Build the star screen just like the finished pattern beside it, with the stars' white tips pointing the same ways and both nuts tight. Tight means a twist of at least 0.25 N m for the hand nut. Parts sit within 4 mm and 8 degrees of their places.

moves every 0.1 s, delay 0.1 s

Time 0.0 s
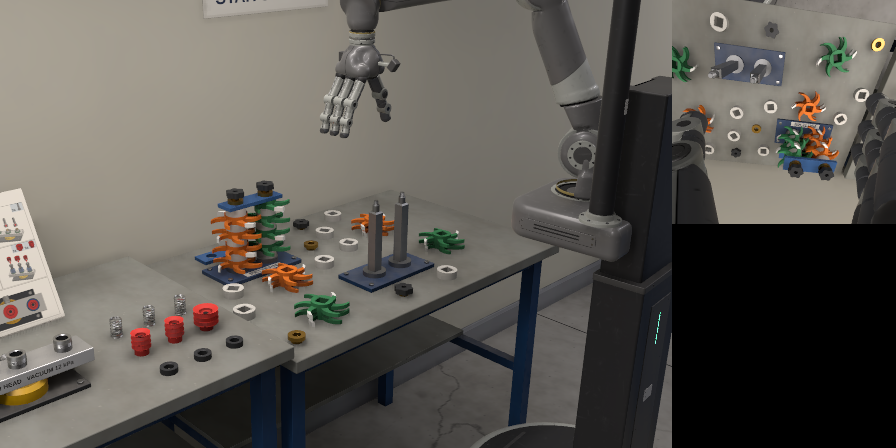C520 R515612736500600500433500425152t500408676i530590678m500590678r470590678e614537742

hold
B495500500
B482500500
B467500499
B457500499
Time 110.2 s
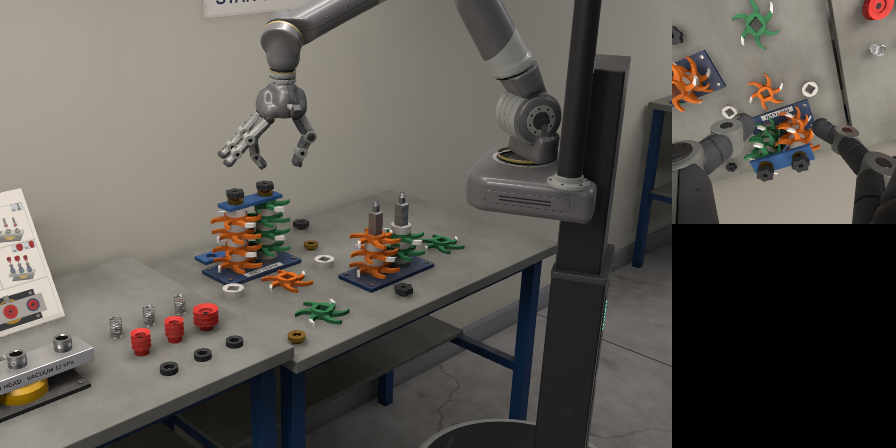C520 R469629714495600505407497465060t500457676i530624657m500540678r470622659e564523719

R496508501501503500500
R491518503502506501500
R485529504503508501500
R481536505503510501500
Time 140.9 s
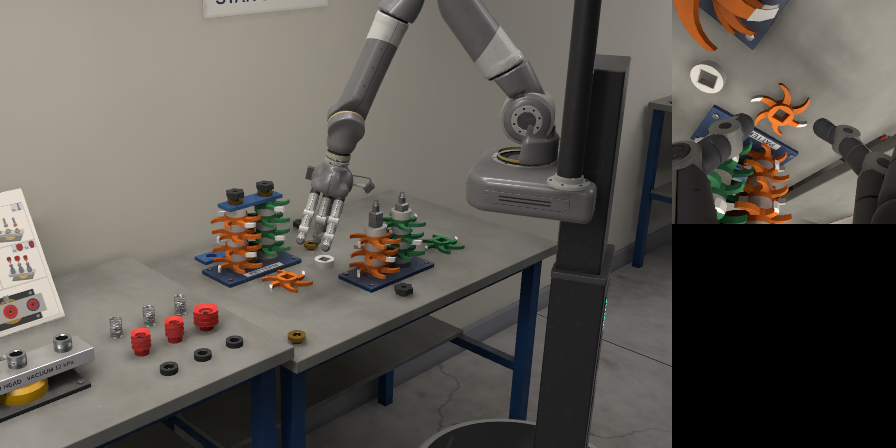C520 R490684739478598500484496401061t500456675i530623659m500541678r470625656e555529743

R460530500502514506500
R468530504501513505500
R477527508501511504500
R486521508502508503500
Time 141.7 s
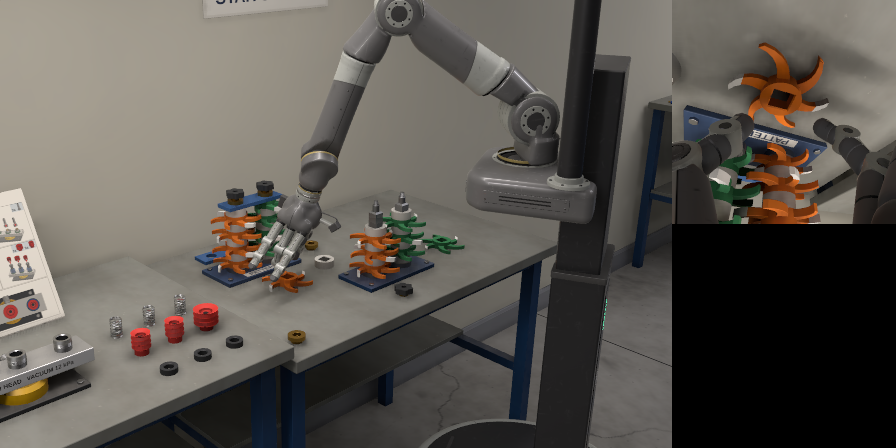C520 R471702741470595510458496409061t500456675i530623659m500541678r470625657e535548726

hold
R500501500
R501509500
R501517501
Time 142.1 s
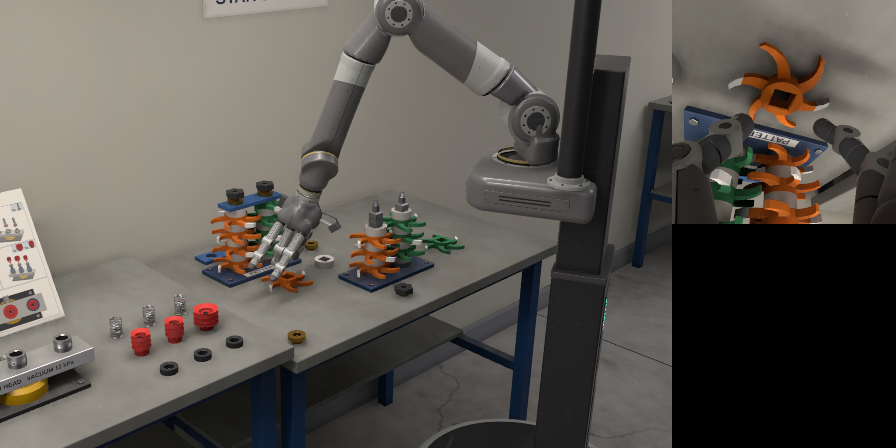C520 R471703741470595510458496409061t500456675i530623659m500541678r470625657e535548726

R500521501
R499520501t500504500i500502498m500496500
R500515500t500505500m500495500
R500510500
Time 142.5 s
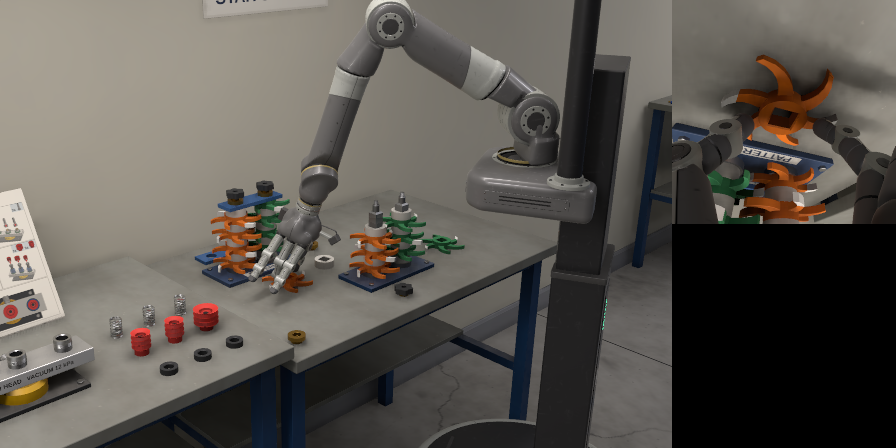C520 R471711742470595510458496409059t500458676i530622659m500540678r470625657e530554726

R500505500t500505500m500495500
Rt500499500m500495500
R500501500m500495500
Rm500495500
Rt500502500m500498499
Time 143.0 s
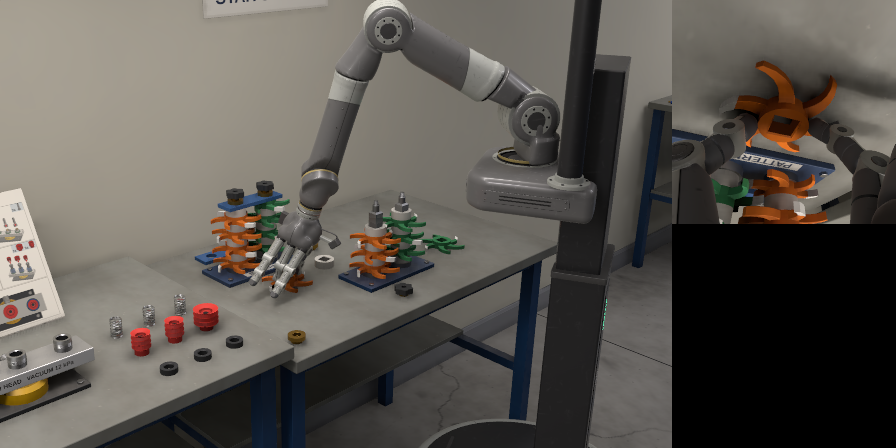C520 R471713741470595510458496409052t500460675i530622660m500534678r470625657e529556725

Rt500506499i500501499m500494498r500498502
Ri500498502r500495504
Ri500497503m500493499r500494505
Ri500497503r500494505
Ri500497502r500493505
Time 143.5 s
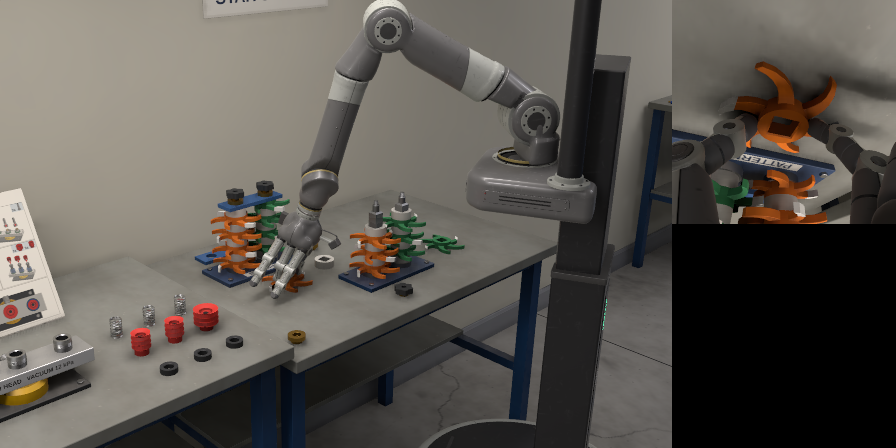C520 R471713742470595510458496409050t500461675i530620661m500534678r470620661e529556725

Rt500505500i500497502m500492499r500493505
Rt500506499i500498502m500491498r500493505
R500500500t500507499i500499500m500490497r500492505
Rt500508499i500499500m500488497r500492505
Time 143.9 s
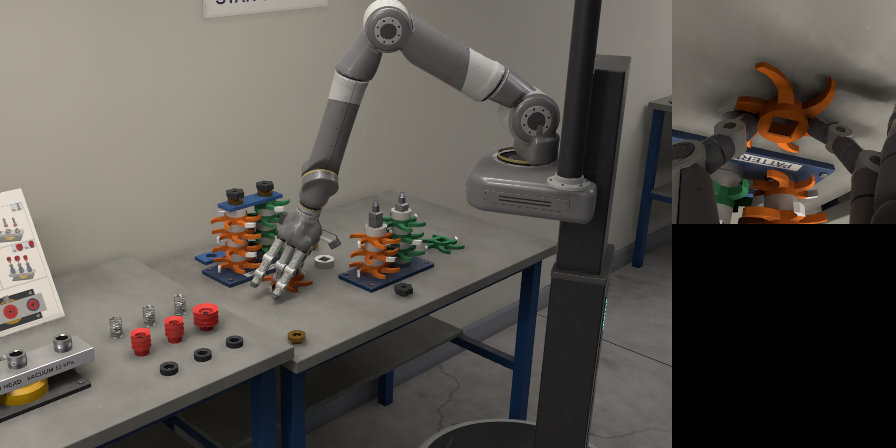C520 R471713742470595510458496409049t500461675i530612667m500534678r470613666e529556725

R500498500t500509499i500497502m500487497r500492505
R500494500i500492505m500487497r500492505
R501490499t500509498i500492505r500492504
R503482494500501500500
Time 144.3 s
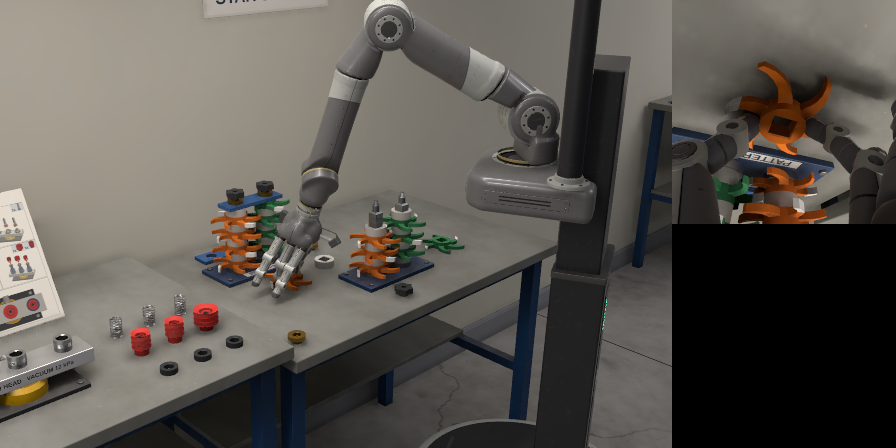C520 R471712741470595510458496409044t500464675i530610668m500530677r470604672e529555725

R507474488500503499500t500509498i500494503m500488497r500495502
R515466483500508499500i500494503r500496502
R524463482500513500500
R527462485501516500500i500495502
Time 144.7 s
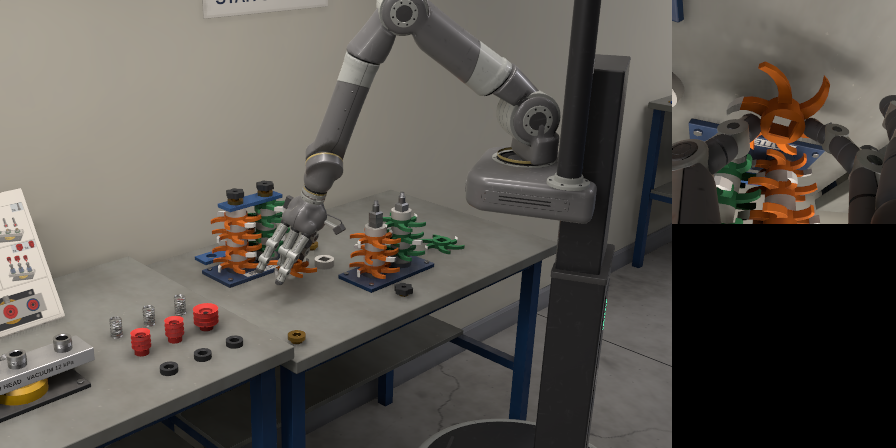C520 R475701737471595511452496412041t500465675i530601673m500529677r470597675e536546720

R528464490501517500500i500495502
R527466495500518499500
R526467498500519499500e535479475
R525467500501518499500
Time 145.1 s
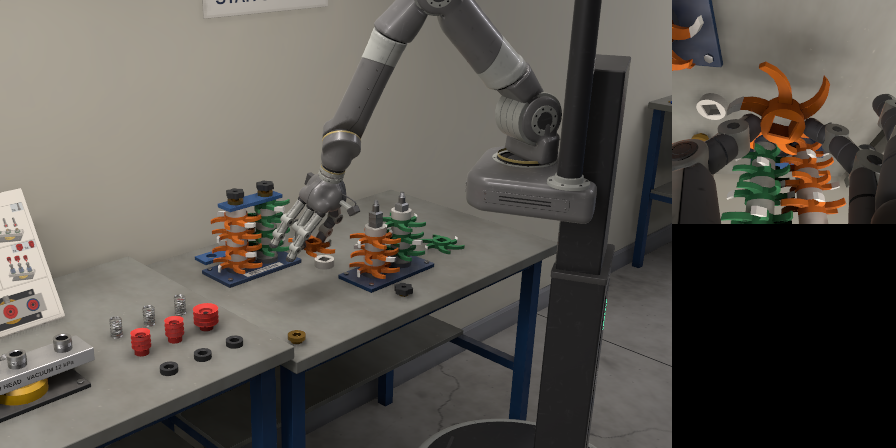C520 R488683732475595519429496429041t500465675i530595676m500529677r470595676e552534708

R524468501501518499500
R523470504501519499500
R523471506500519499500
R522472506501518500500
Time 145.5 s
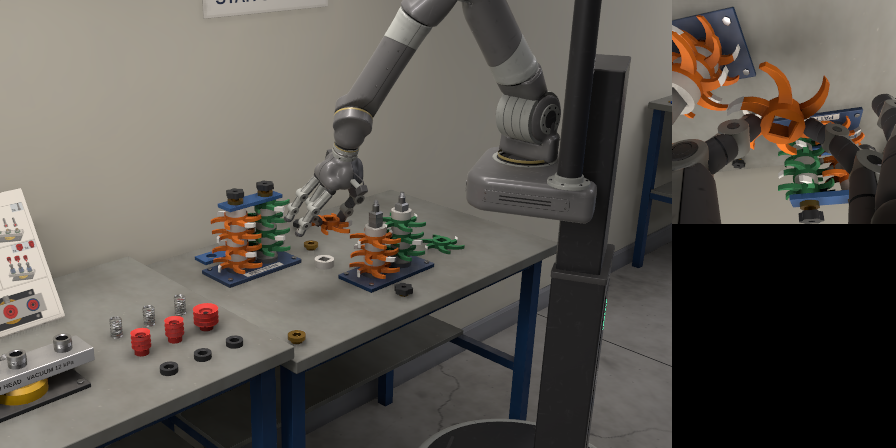C520 R499670733482595525413496451041t500465675i530595676m500529677r470595676e567526700

R522473507501518499500
R520475507501518499500
R519476508501518499500
R519478509501518499500
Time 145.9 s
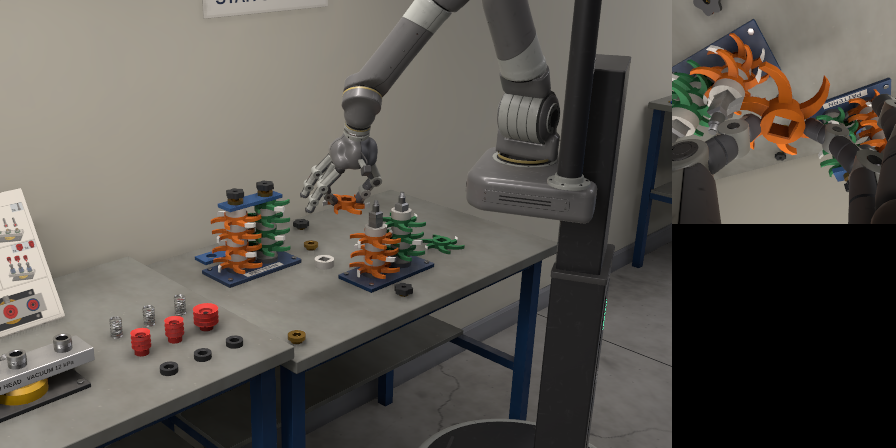C520 R509658736489595529403496476041t500465675i530595676m500529677r470595676e580520700

R519481510501518499500e517495501
R518484511501519499500e514496500
R516486511501519500500e511497501
R515489511501518500500e506498500
